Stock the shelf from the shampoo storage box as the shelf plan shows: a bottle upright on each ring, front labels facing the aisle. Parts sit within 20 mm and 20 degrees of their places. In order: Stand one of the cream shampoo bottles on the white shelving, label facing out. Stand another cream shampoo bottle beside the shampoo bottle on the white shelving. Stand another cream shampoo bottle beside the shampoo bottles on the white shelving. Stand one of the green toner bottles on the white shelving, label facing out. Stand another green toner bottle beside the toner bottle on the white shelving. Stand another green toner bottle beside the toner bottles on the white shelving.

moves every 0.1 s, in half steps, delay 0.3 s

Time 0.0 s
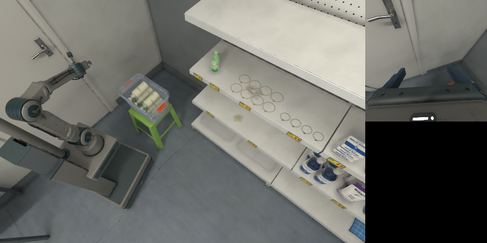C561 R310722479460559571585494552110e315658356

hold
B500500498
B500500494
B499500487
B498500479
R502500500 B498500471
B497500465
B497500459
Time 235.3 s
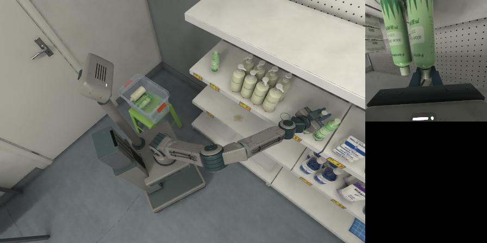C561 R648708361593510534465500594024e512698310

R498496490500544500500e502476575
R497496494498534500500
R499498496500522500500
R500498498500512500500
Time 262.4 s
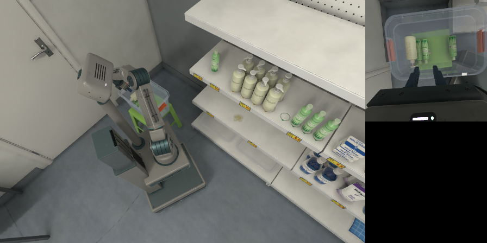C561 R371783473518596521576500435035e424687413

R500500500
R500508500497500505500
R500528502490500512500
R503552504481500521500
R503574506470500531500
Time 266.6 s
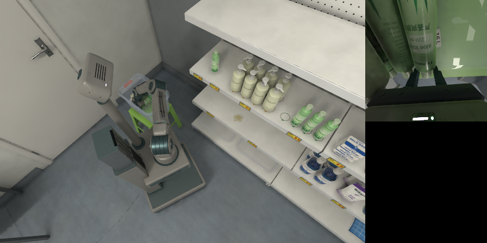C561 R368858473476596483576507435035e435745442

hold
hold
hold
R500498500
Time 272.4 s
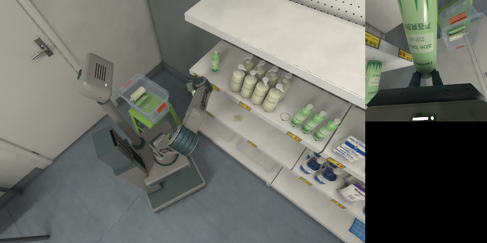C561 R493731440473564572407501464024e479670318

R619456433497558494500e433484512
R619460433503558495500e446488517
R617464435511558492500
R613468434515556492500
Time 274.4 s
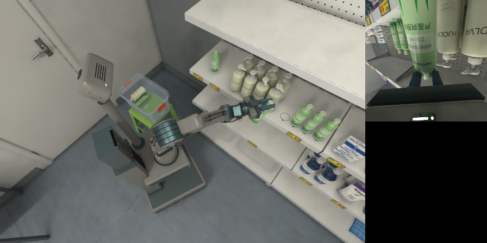C561 R593705376599495515485502599024e471665324

R560496521502460486500e554558443
R549500539501446494500e538558435
R537500543500444498500e534564430
R532500539500446500500e536574432
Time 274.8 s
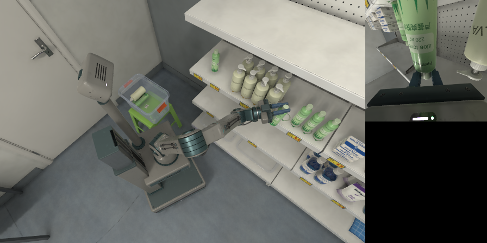C561 R608704369596474505495500600024e493678317

R528500534498456500500e536572444
R525502529498468500500
R524502525498480498500
R525506520
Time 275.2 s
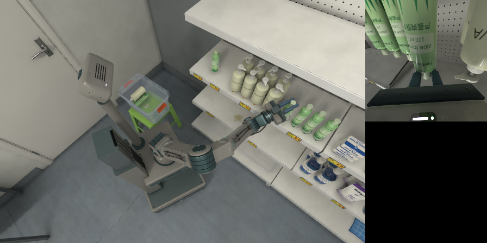C561 R617705377588471538460499592024e501691304

R519504515500496500500
hold
R500498502
hold
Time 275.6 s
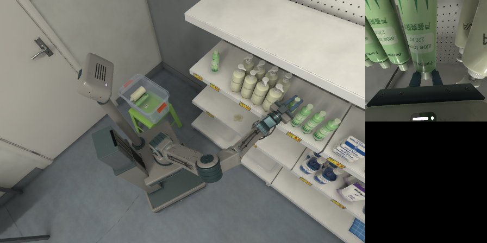C561 R623706381581471551447501585024e507701300

hold
R498502500
R498504500
R500508500
R500508500
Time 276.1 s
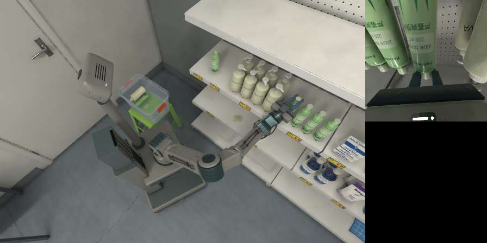C561 R624706382581472552446500584024e509702300

R500510500
R498508500
R500498500
hold
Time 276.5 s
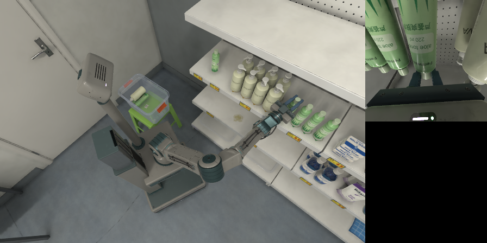C561 R624708382581471552446500584024e509703300

hold
hold
hold
hold
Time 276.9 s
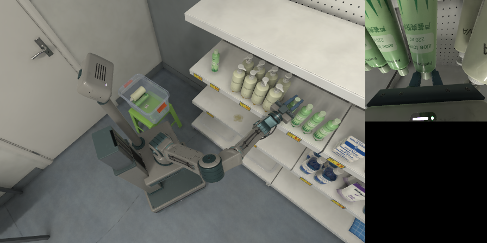C561 R624708382581472552446500584024e509702300

R500500500500500500515
R500500500500500500510
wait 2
R498502498
R480508487
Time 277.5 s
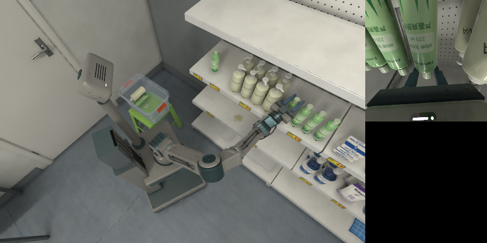C561 R624707382581471552446500584034e509702300

R459514472
R437520459
R426524451500500500510
R418518444495500507500
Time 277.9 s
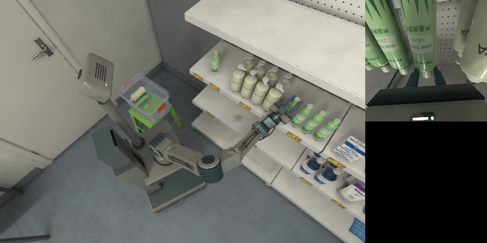C561 R621709381581472552446500584034e508702299

R417506438490500514500e400454459
R419490436485500523500
R425484437482500529500
R439482447482498527500
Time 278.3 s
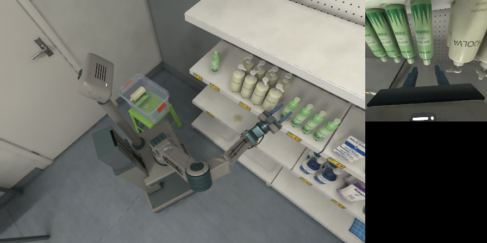C561 R606713370582475552446500584044e496697291

R455486460485498521500
R478492475492500511500
hold
R500500500
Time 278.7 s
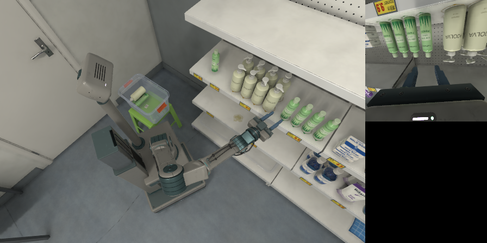C561 R592710358584496554446500584044e471686286

hold
hold
hold
hold
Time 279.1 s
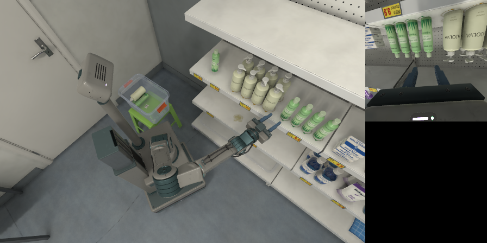C561 R590709356584500553447500584044e466685284

hold
hold
hold
hold
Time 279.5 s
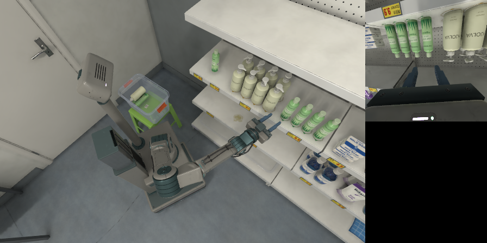C561 R590709356584500554446500584044e466686284

hold
hold
hold
hold
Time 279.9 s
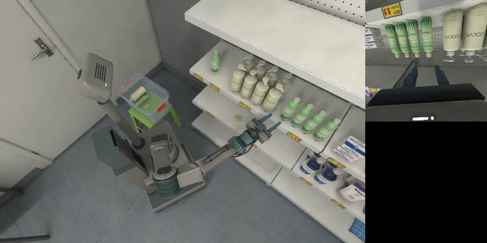C561 R590709356584500554446500584044e466686284

done
